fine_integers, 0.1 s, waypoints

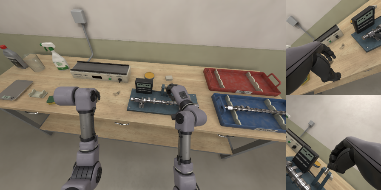R 671 -153 193, 70 22 -68, 65 21 73, 15, tips 14 29 125, 22 61 126, 5 58 125, -11 53 122, -30 54 109. L 607 267 171, 0 0 -100, -100 0 0, 50, tips 15 -14 124, 23 -79 125, 5 -79 125, -14 -80 121, -35 -80 110. Base. Head 0 51. Camera 236 0 700, 63 0 -78, 0 -100 0
67130,-15342,19293,14782,20278,8799,1526,1404,2906,12474,2164,6071,12600,500,5792,12501,-1129,5308,12178,-2959,5429,10910,60727,26727,17123,-22231,22167,-36,4957,1510,-1440,12439,2339,-7900,12549,500,-7895,12498,-1371,-7962,12133,-3491,-7968,10965,0,0,0,-14,8909

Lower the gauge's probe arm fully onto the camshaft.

65130,-15339,15293,14082,19423,9969,12,1614,3864,12247,2115,5419,12376,500,5642,12431,-1179,5360,12177,-2978,5498,10910,60792,26691,17089,-22225,22156,-37,5040,1555,-1410,12416,2364,-7909,12551,500,-7886,12497,-1381,-7974,12135,-3522,-7958,10968,-14,-17,-6,-34,8937
